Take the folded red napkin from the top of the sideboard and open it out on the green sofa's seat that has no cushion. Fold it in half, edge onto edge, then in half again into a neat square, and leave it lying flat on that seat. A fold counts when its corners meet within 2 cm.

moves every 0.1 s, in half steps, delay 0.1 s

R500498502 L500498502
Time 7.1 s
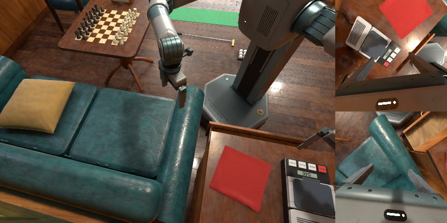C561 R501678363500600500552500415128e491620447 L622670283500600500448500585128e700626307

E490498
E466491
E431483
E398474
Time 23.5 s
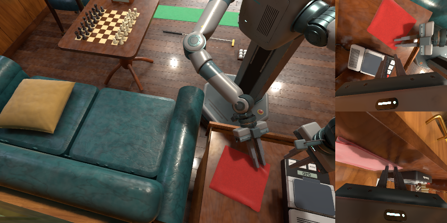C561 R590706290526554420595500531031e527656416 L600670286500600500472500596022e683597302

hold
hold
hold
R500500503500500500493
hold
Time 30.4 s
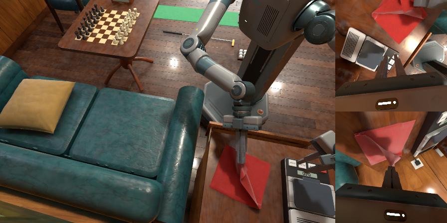C561 R563684288498554416576446463002e526663420 L614677283496600505457494590022e697613306

L494518513503500503500e494546492
L489518514e490546490
L486516514503502500500e485544490
L480514515503504500500
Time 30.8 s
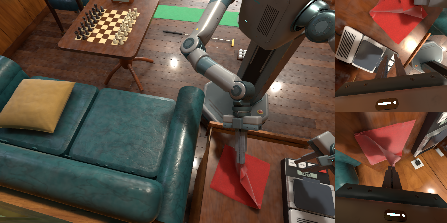C561 R563684288498554416576446463002e526663420 L613680284495600506457492590022e697619305

L479510513
L477510515502504501500e477536487
Re503498497 L474506515502504501500e476528488
L473504514500506500500e473524486
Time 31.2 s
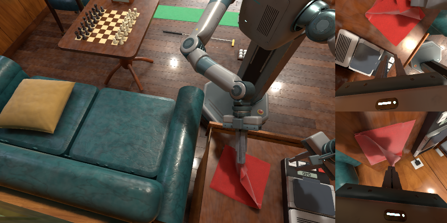C561 R563684288498554416576446463002e526663420 L609682286495600508459491591022e694624303

L470502514500506500500e469522485
Re503498497 L466498513498508499500e464518484
L469498513498506499500e467512483
L470494511496508499500e467510486
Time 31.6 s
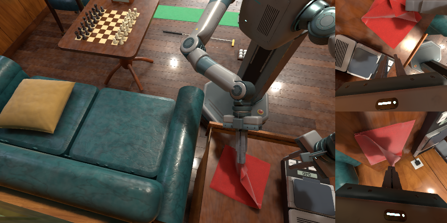C561 R563684288498554416576446463002e526663420 L605683288496600508462491592022e689627301

L471492510e467508486
L472490508496506499500e467504486
L474490507496506499500e469502487
L476488507496506499500e470498489
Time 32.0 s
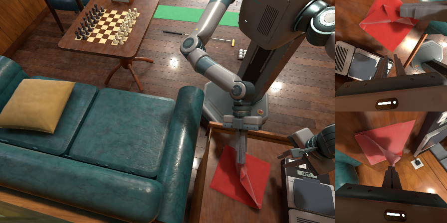C561 R563684288498554416576446463002e526663420 L600682289497600506465493594022e684628299

L479488506494506498500e473494488
L479488506495506496500e470496489
L482488506e472496490
L483488504496504499500e478496492
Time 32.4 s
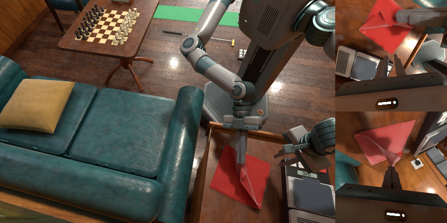C561 R563684288498554416576446463002e526663420 L597681290499600503468496595022e680627298

L486488504496504499500e482494493
L487488503496504499500e484496494
L490490502e482492493
L492490501497502497500
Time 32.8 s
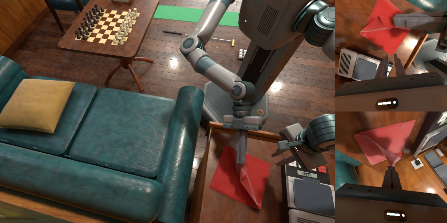C561 R563684288498554416576446463002e526663420 L594679290499600502470498595022e678626297

hold
L497494503
hold
hold
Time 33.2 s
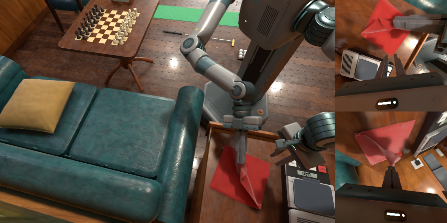C561 R563684288498554416576446463002e526663420 L593679290500600501471500596022e676626297

hold
L500518503
L500542503
L500580503
L500606503499500502500
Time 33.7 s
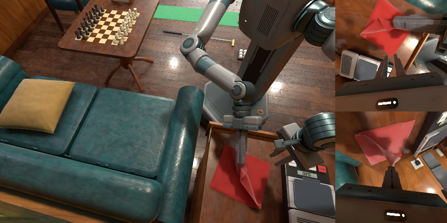C561 R563684288498554416576446463002e526663420 L593684290500600501471500596022e677627297

L500616503
L500610503
L500586503
L500562503
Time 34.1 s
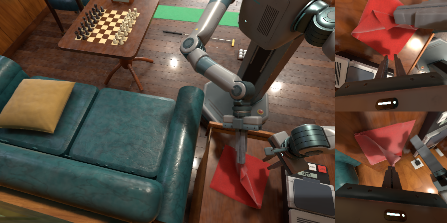C561 R563684288498554416576446463002e526663420 L593700290500600500471500596022e677631297

L500536503
hold
hold
hold
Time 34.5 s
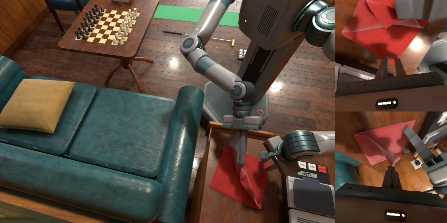C561 R563684288498554416576446463002e526663420 L593707290500600500471500596022e677632297

hold
L500504503
L499510502
L499514502
L499512502
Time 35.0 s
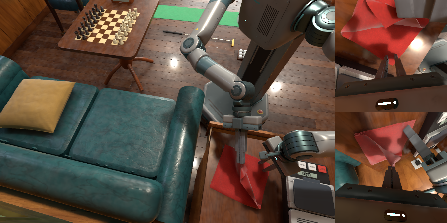C561 R563684288498554416576446463002e526663420 L593708290500600500471500596022e677632297

hold
hold
L500502503500500500495
R500498503
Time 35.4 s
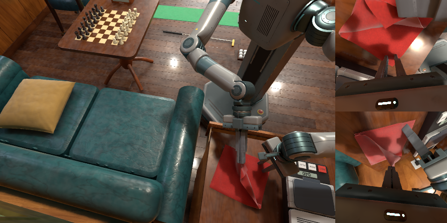C561 R563684288498554416576446463002e526663420 L593709290500600500471500596018e677632297

hold
hold
L500502503500500500493
hold
L502502504500500500497
